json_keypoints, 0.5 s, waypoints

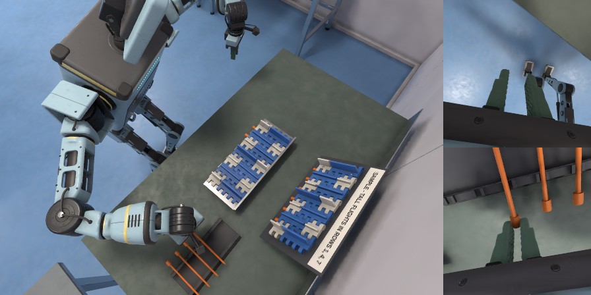R 513 -444 47, 0 0 -100, -35 -94 0, 11. L 394 330 131, 0 -1 -100, 0 -100 1, 24. Base. Camera 661 -503 962, -16 40 -90, 93 36 -1
{"right": {"points": [512.5, -444.2, 166.7, 517.9, -429.6, 46.7, 507.1, -458.5, 46.7]}, "left": {"points": [394.0, 330.5, 251.5, 394.0, 307.9, 131.6, 394.0, 351.8, 131.3]}, "base": [0.0, 0.0, 0.000]}

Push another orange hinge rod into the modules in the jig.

{"right": {"points": [381.2, -300.8, 175.9, 387.0, -292.5, 55.9, 375.7, -309.0, 55.9]}, "left": {"points": [393.9, 330.6, 251.8, 393.9, 308.0, 131.9, 393.9, 351.9, 131.7]}}
